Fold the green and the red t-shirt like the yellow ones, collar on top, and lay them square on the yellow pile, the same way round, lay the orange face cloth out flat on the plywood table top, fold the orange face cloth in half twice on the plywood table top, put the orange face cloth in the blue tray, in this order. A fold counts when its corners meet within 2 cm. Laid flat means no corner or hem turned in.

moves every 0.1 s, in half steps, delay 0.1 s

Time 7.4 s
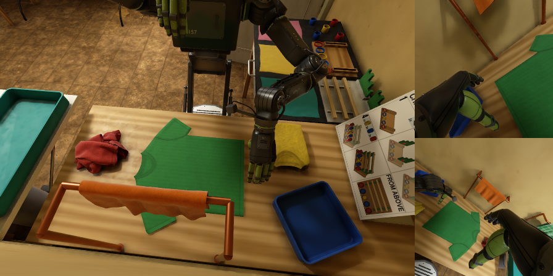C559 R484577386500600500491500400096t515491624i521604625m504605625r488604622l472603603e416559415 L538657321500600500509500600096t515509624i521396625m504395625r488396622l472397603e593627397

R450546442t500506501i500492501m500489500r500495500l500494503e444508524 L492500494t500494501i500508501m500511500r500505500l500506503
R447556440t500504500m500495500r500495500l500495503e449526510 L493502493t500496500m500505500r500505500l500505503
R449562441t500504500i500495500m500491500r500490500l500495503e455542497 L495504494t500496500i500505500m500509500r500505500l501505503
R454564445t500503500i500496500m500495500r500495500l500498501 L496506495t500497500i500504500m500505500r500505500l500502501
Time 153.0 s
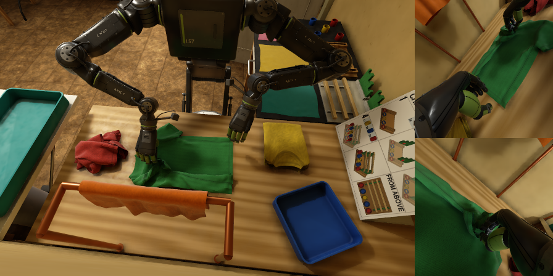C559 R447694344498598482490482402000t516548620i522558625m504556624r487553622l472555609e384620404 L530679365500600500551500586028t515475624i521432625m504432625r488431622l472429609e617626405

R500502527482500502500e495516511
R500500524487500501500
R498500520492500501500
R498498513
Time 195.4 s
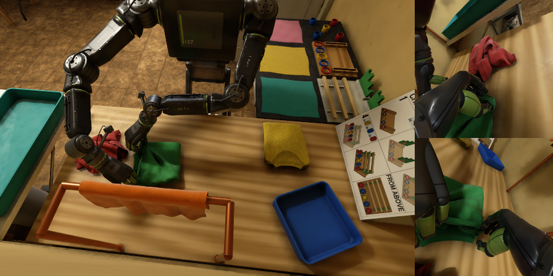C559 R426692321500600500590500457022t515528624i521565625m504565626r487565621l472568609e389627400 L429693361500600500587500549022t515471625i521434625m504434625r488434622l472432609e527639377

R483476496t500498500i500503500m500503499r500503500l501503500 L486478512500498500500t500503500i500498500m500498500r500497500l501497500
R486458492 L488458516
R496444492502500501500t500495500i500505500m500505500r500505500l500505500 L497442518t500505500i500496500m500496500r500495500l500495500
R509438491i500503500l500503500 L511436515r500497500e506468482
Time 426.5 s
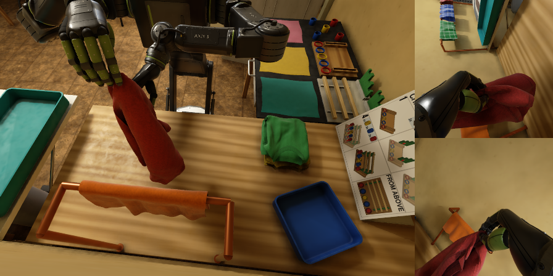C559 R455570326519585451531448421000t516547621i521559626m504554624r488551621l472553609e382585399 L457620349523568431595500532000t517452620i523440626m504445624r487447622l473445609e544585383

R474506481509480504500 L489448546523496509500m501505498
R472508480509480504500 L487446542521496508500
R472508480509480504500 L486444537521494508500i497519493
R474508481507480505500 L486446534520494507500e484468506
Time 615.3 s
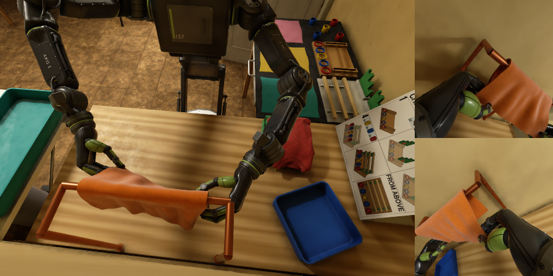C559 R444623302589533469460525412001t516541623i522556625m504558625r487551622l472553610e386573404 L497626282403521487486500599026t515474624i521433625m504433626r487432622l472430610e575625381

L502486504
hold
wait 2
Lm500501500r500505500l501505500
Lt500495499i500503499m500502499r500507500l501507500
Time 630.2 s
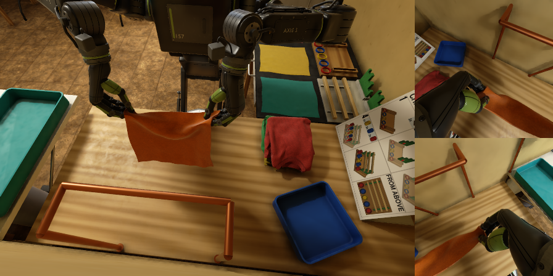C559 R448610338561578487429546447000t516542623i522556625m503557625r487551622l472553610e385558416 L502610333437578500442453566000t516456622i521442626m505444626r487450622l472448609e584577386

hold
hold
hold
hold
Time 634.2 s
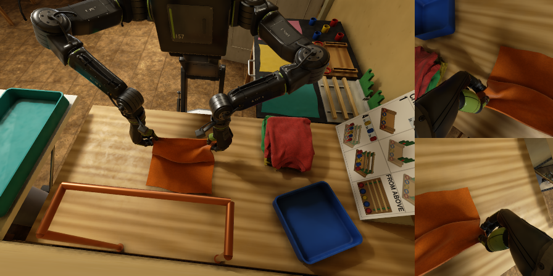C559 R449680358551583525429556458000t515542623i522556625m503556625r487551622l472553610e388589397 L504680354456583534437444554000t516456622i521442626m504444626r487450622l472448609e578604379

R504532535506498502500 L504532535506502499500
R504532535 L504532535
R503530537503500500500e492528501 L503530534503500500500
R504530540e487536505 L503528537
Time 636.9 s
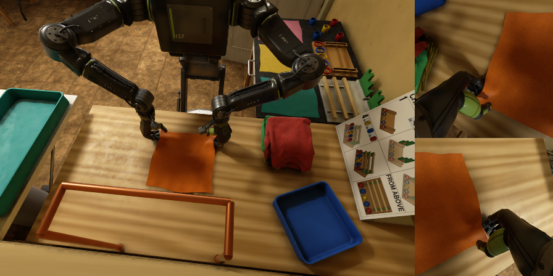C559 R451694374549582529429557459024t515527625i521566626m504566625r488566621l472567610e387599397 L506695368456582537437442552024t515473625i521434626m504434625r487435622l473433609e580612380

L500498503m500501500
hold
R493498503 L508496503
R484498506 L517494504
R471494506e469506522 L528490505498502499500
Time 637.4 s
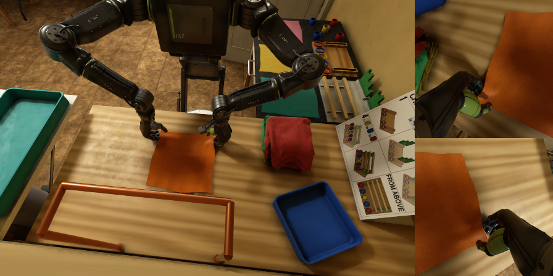C559 R450694374549582529429557459022t515528625i521565625m504566625r488566621l472567610e385599398 L507695368456582537437442552022t515472625i521435626m504435625r487434622l472433609e582612381

R461492506498500499500e461510531 L538488502
R459488505497498500500e463502530 L542484500498504496500
R459482505497494505500e471494526 L540482499496506495500
R463476503497490508500e478482521 L537476497495510494500
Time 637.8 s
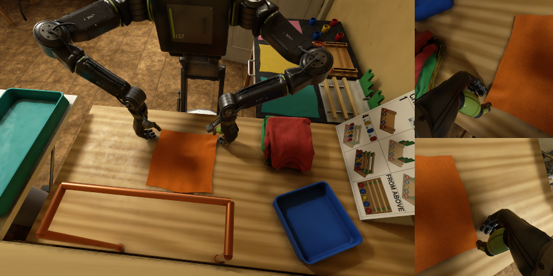C559 R442692375548583528429556458022t515528625i521565625m504566625r488566621l472567610e378599404 L515692368458583537438444555022t515472625i521435626m504435625r487434622l472432609e588608385

R469470502496488509500 L532472496493514493500
R474464501493484510500 L526464494491516491500
R480462498493480510500 L522460494491518491500
R485460497493478510500 L516456492491522491500
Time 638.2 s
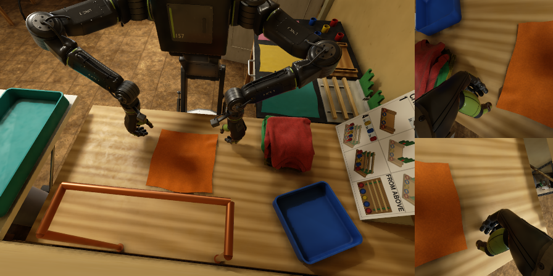C559 R435686375540587529430549448022t515528625i521565625m504566625r488566621l472567610e375594408 L522686367467587536441451564022t515472625i521435626m504435625r487434622l472432609e592604388

R489458495491478509500 L510458493491524491500
R493462495493482507500 L505464496492520494500
R498470496494486505500 L502470497493514495500e502478501
R500482497497492505500 L501482498
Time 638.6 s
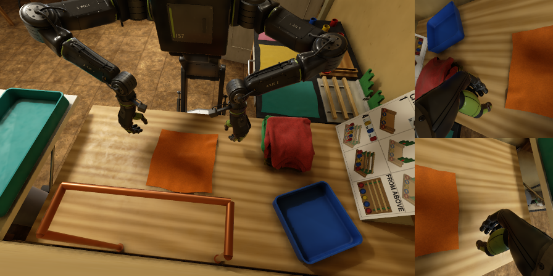C559 R432678374530591530436542436022t515528625i521565625m504566625r488566621l472567610e374590410 L524678365477591535450458576022t515472625i521435626m504435625r487434622l472432609e593599388

L499492502498502499500
L499498502
hold
Rt500499500i500501500m500501500r500501500l500501500 Lt500501500i500499500m500499500r500499500l500499500
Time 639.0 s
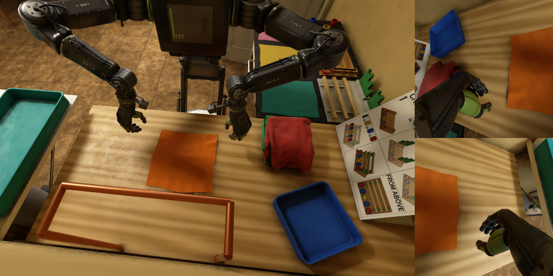C559 R432677373528591529437540434022t515528625i521565625m504566625r488566621l472567610e374589409 L524676365479592534451460577022t515472625i521435626m504435625r487434622l472432609e593598388

R499498504500494500500 L495496497498504499500
R501496506496486502500t500498500i500502500m500502500r500502500l500503500 L491492489497510498500t500502500i500498500m500498500r500497500l500497500
R503494507495478504500i500502500 L485488477492518497500m500498500r500498500l500498500
R503492507492472504500t500497500i500503500m500503500r500503500l500503500 L478486469491524496500t500502500i500498500m500498500r500498500l500497500
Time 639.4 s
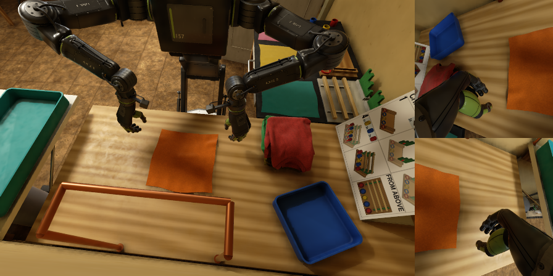C559 R432676374525592530442539429025t515527625i521567625m504567625r488567621l472569610e374589410 L523676363481592534455462580025t515473625i521433626m504433625r487432622l472431609e591598387

R503492507492470504500 L473484466491526496500t500502500i500498500m500498500r500498500
R504492508492468504500t500497500i500503500m500503500r500503500l500503500 L470484463489526495500i500498500m500498500l500498500
R503494510492468504500 L469486468488528496500t500502500i500497500m500497500r500498500l500498500
R503494510490468503500t500497500i500502500m500502500r500502500l500503500e489508512 L469488471490528497500t500502500r500498500e476490485
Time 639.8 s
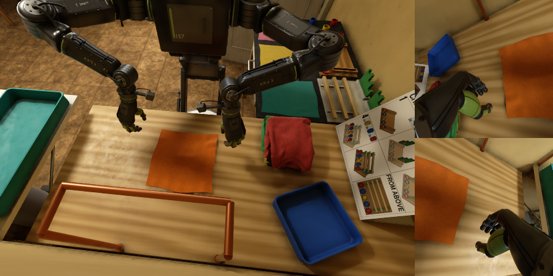C559 R433675375514595529459533415031t515524625i521570625m504570625r487570622l472572610e373588412 L517673355491595529470469590029t515475625i521431626m504431625r487430622l472428609e585596383

R503496510490468503500e487510515 L469490471490528497500t500503500i500498500m500498500r500498500l500498500e476490483
R503496510492468501500i500502500m500501500r500502500 L468490470488528499500i500498500m500498500r500498500l500498500e473494486
R504496508492468501500i500501500m500501500r500501500e487510515 L468492470490530500500
R504496508492468501500e480522520 L467492471490530500500
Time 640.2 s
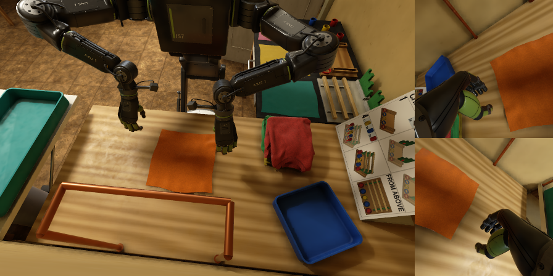C559 R433675376506597525480526405035t515522625i521572625m504572625r487572622l472574610e370590415 L511671347498597523491477597035t515478625i521428626m504428625r487428622l472426609e580594380

R506496509492468501500 L464494472490530500500
R505498511493468500500 L462498470492530501500
R506498509493468500500 L459498471492532501500
R507500507493470500500 L460500474492532501500
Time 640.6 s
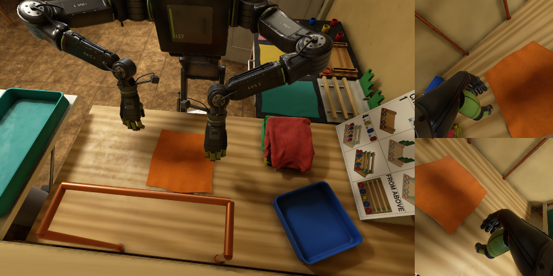C559 R433674377499598520504520402036t515522625i521572625m504572625r487573622l472574610e366593419 L502671340503599517514483598035t515478625i521428626m504428625r487427622l472426609e575595377

R509500509494470498500 L458500473490532503500
R510500507494470498500 L459500471492532504500
R511502508494470498500e490518515 L460502474492532504500
R513502509494472498500 L459502475492532504500
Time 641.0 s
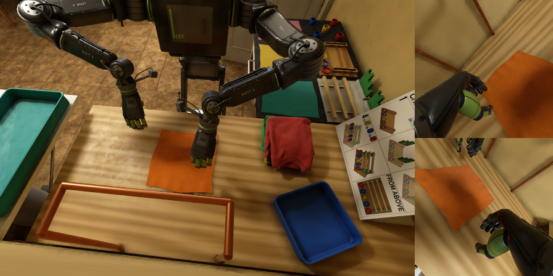C559 R435675378496599515527515405036t515522625i521572625m504572625r487573622l472574610e364595422 L493671334504599510538489592035t515478625i521428626m504427625r487427622l472426609e569597375

R513504509494472498500 L457504477492532504500
R514504508495472497500 L456506479494532505500e467508488
R515502506495472497500 L455506480495532504500
R515502506495470497500 L452506481495532504500
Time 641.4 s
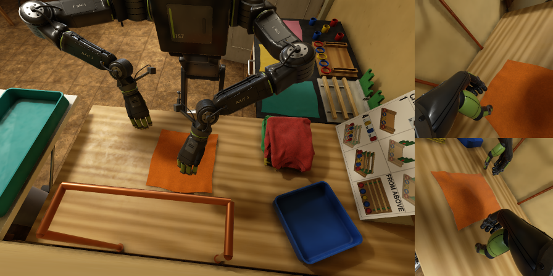C559 R438676379495599510547511412036t515522625i521572625m504572625r487573622l472574610e363596424 L483673328504600505559494580035t515478625i521428626m504427625r487427622l472426609e563598373

R515504506495468497500e495514507 L448508483495534504500
R517506504495468497500 L446508486495534507500
R517506504495468497500 L448510487497532505500
R516506502497468498500e504498491 L450510487497530505500
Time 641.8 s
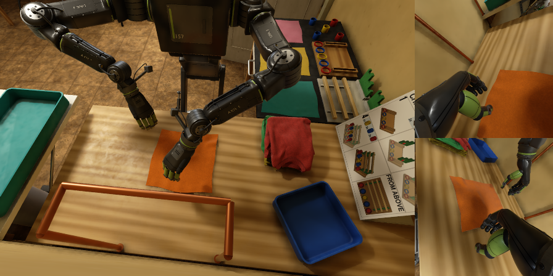C559 R441678380496600505567507426036t515522625i521572625m504572625r487573622l472574610e363598424 L471675324501600501578498563036t515478625i521428626m504427625r487427622l472426609e554604371

R517510500498468496500e505506489 L448514490498528503500
R519514501498468496500e509506484 L449518493498526503500
R519518504498466496500e512506479 L446524493496526502500
R520520502498466496500e514512478 L446530493496526502500
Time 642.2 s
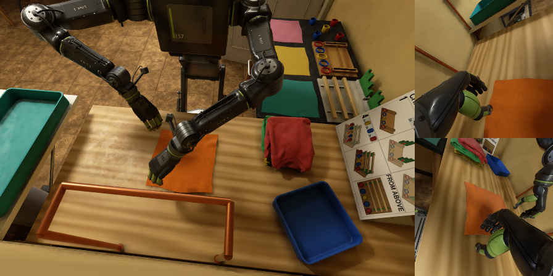C559 R445681380497600502583504445036t515522625i521572625m504572625r487573622l472574610e365599421 L459679321499600500589501545036t515478625i521428626m504427625r487427622l472426609e542612370

R522520501497466498500e515518476 L444530496498526503500
R522522501498468499500 L444532499498524503500
R519518501500472497500 L453524501498518503500
R516512502498480496500 L466520503499514502500
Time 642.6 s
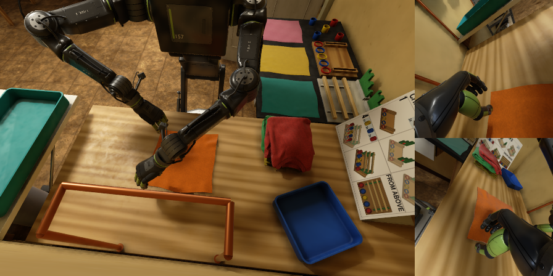C559 R449686379499600501594501467036t515522625i521572625m504572625r487573622l472574610e368601416 L446686320497600499596503528036t515478625i521428626m504427625r487427622l472426609e525622374

R512506504498488499500e503516495 L482510504
R505502503
L503496502
L504496501
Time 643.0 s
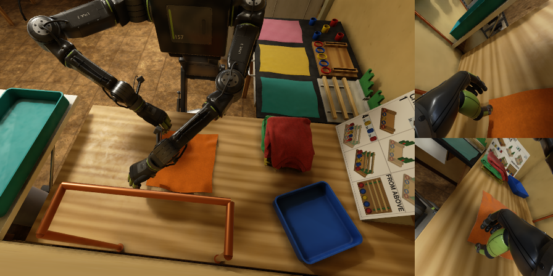C559 R450687379500600500597500474036t515522625i521572625m504572625r487573622l472574610e368603415 L442688321497600499597503524036t515478625i521428626m504427625r487427622l472426609e521623376

hold
hold
hold
hold
R505498503 L504496505
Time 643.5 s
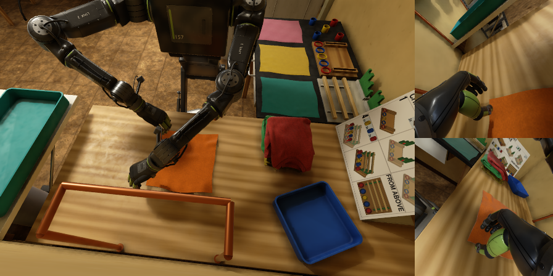C559 R450687379500600500597500474036t515522625i521572625m504572625r487573622l472574610e368603415 L442689320497600499597503524036t515478625i521428626m504427625r487427622l472426609e520624376

hold
L505496503
hold
hold
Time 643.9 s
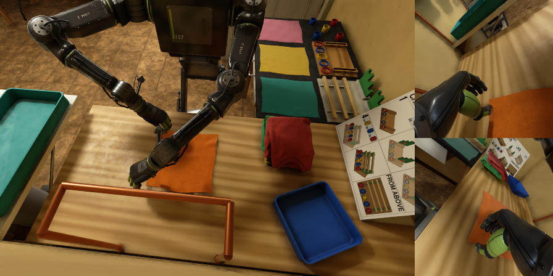C559 R451687380500600500597500474036t515522625i521572625m504572625r487573622l472574610e368603415 L443688321497600499597503524036t515478625i521428626m504427625r487427622l472426609e521623375

R502506501 L502504504
R503516500 L502514504
R501530498 L503524502
R501536496 L506526502
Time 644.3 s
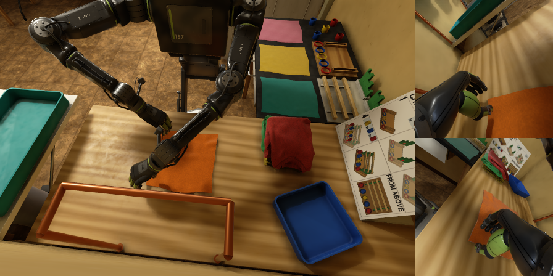C559 R451691379500600500597500474036t515522625i521572625m504572625r487573622l472574610e369605414 L443692321497600499597503524036t515478625i521428626m504427625r487427622l472426609e519625377

R502532497 L504522501
R503522500 L503516502
R502510501 L502508504
L502500504
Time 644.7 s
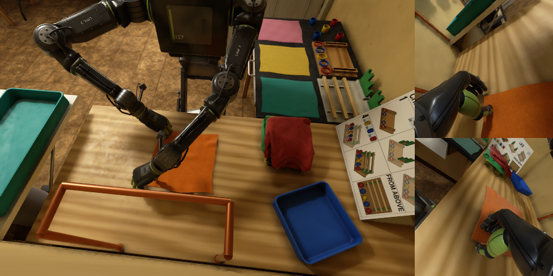C559 R450697378500600500597500474036t515522625i521572625m504572625r487573622l472574610e370609413 L443696320497600499597503524036t515478625i521428626m504427625r487427622l472426609e517628378

R503498502
hold
hold
R503500502 L505498503
R503504502 L504502505
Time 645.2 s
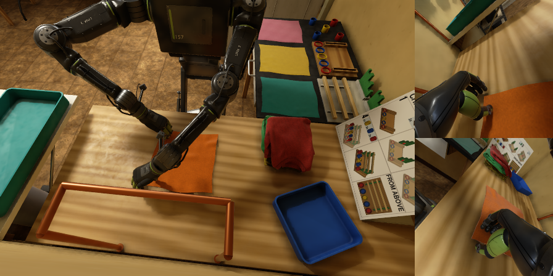C559 R451697378500600500597500474036t515522625i521572625m504572625r487573622l472574610e371609413 L443696320497600499597503524036t515478625i521428626m504427625r487427622l472426609e517628378

R502504501 L502504504
R502504501 L502504504500502500500
R503504502 L502504504
R502506504 L503504502
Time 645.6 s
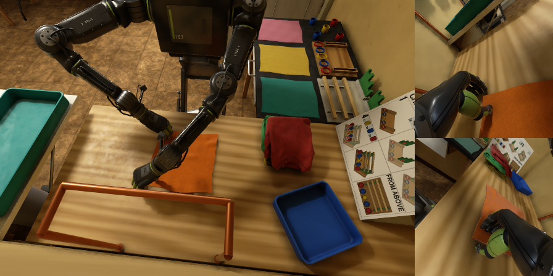C559 R451698378500600500597500474035t515522625i521572625m504572625r487573622l472574610e371609412 L443698320497600499597503523035t515478625i521428626m504427625r487427622l472426609e514629379

R500504503 L503504502
Rt500501500r500496500l500497500 Lt500498500i500502500m500501500r500505500l500505500
R500504503t501506499i500499500m500500501r500494500l500495500 Lt500493499i500504499m500502500r500507500l500506500
Rt500505500i500496501m500496501r500496500l500496500 Lt500495500i500505500m500505500r500504500l500504500
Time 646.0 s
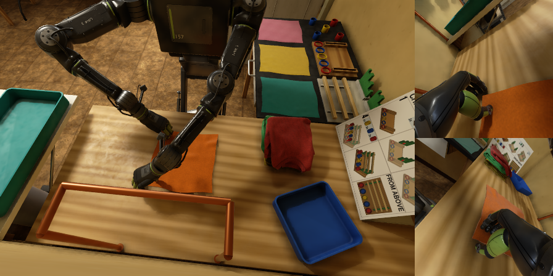C559 R451698378501600500597499474033t515523624i521571625m504571625r487570622l472572610e371610412 L443698320497600499597503523034t515478625i521429626m504428625r487431622l472429609e513629380

Rr500498500 L502504504t500492498i500505499m500502499r500503500l500503500
Rt500503500i500499500m500499500r500498500l500498500 Lt500498500i500502500m500503500r500499500l500499500
Rt501510497i500495498m500497499r500496500l500495500 Lt501493498i500503499m500502499r500504500l500504500
R498506503t501508498r500496500 Lt501489498i500505499m500503500
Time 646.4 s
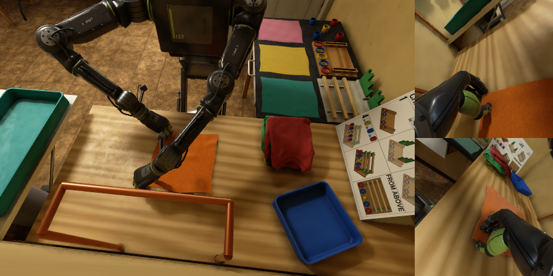C559 R451698378501600500597499474025t515529624i521569625m504569625r487566622l472568610e371610412 L443698320497600499597503523025t515473624i521434625m504432625r487433622l472431609e512629380

Rt500505499i500496499m500498500r500497500 Lt502487497i500506499m500503499
Rt500504499i500497500m500499500 Lt501488497i500506499m500503499l500502500
Rt501510497i500493499m500497500 Lt501487496i500507498m500505499r500502500l500502500
Rt502515495i500491498m500496499 L503500502t501492498i500505499r500502500l500503500
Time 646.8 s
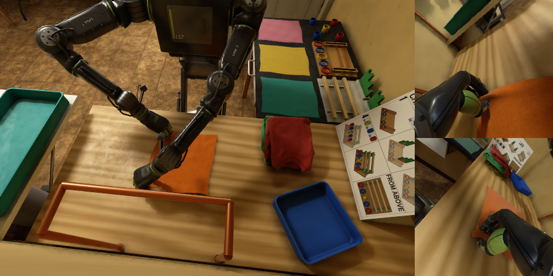C559 R451698378501600500597499474015t515536622i521565625m504566624r487563622l472565610e371610412 L443699320497600499597503523007t516460621i521440624m504436624r487437622l472435609e512629380

R499506504t502512496r500499500l500499500 L503502502t500497500r500503500
Rt501505499i500496499m500498500r500498500l500498500 Lt500501501i500501500r500503500l501503500
Rt500498501i500498500 Lt499503502m500500501r500503500
Rt499496502i500500501m500499501r500498500l500498500 L502502504t499505502i500500501l500502500
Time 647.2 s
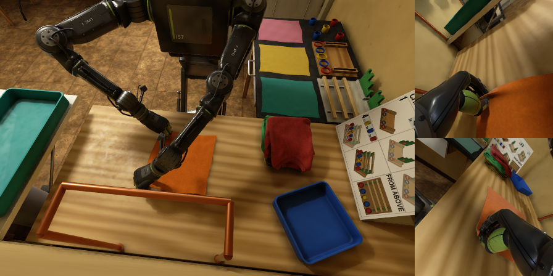C559 R451698378501600500597499474003t516544620i521561624m504563624r487562622l472564610e371610412 L443699320497600499597503523004t516458621i521441624m504438624r487441622l473439609e512629381

Rt499494503m500500501 L503504502t499506503i500499501m500499501
Rt499493503i500502501r500498500l500498500 L505504503t499506502r500501500l500502500
Lt499506502r500502500
Rt500496501i500501500r500498500l500498500 Lm500501500
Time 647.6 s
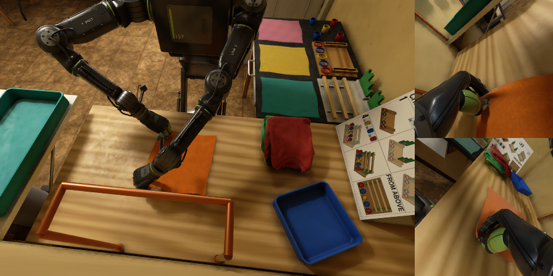C559 R451698378501600500597499474007t515540622i521561624m504563624r487559622l472562610e371610412 L443699320497600499597504523006t516460622i521439625m504438625r487443622l473441609e511629381

Rt500498501m500499501 Lt499507502m500501500r500500499l500499500
Rt501500500i500499500 Lt499508502i500499500r500498500l500498500
Rt501508498i500496500m500497500 Lt500501501i500502500r501500500l500501500
Rt502515494i500492498m500495499 Lt500495499i500506498m500502499r500501500l500501500
Ri500492498r500499500l501499500 L508504503t501490497i500508498m500503499r500501500
Rt502514494i499491497m500495499 Lt501488496i499509497m500504499r500501500l500501500
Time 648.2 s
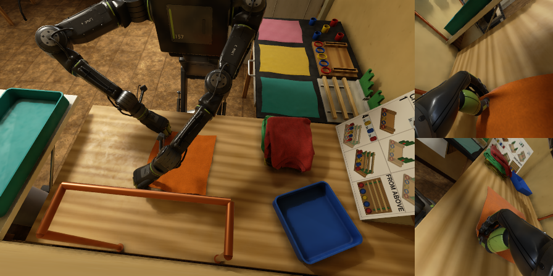C559 R451698378501600500597499474000t516545621i521559624m504560624r488558622l472560610e371610412 L443699320497600499597503523004t516459622i521441625m504439624r488443622l472441609e511629381

Rt502514494i499489496m500495498r500498500l500498500 Lt502482492i499512495m500505498
Rt503514494i499488496m500495499 Lt502481491i499514495m500506498r500501500l500501500
Rt503515492i499487495m500495498r500498500l500498500 Lt502479490i499515494r500501500l500501500
Rt503512494i500488496m500496499
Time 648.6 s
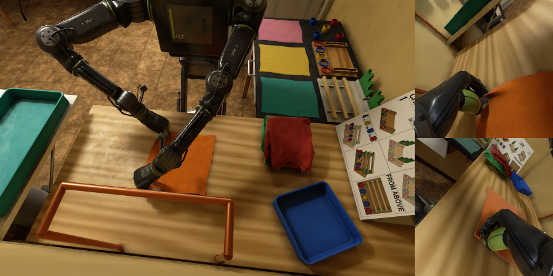C559 R451698378500600500597500474000t514552618i520556624m504556623r488556622l472558610e371610412 L443699320497600499597503523000t516457621i520441625m504442624r488444622l472442609e511629381

Rr500498500l500498500 Li499516494m500506498r500502500l500501500
Rt504512494m501496499 Lt503479490l500501500
Rt504513494i498487495m501495499r500498500l500498500 Ll500501500
Ll500501500
Lt503478489m501506497r500501500l500501500
Rt504514492i499486494m500495498r500499500l500499500 Li500517493
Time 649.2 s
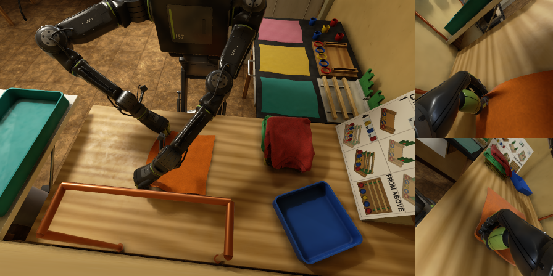C559 R451698378500600500597500474000t514552619i521556624m504555624r488554622l472556610e371610412 L443699320497600499597503523000t516456622i520441625m504443624r488446622l472444609e511629381

Rt504515492 Le495500507
R499498502
R500490503498502499500
R500480503498502496500
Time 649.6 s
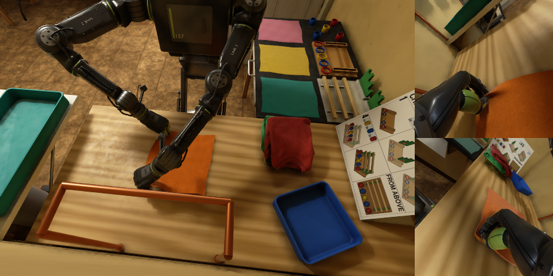C559 R451698378500600500597500474000t514553619i521556625m504555624r488553622l472555610e370609413 L443699320497600499597504523000t516456622i521441625m504443624r488447622l472444609e510629381

R499472502497500493500t504514493
R494468501499500492500t503505497i500491496m500499499r500503500l500503500
R490470500497500490500t502491503i500499500m500503501r500507500l500506500
R490478500497500493500t501472505i500511500m500514501r500520501l499518500
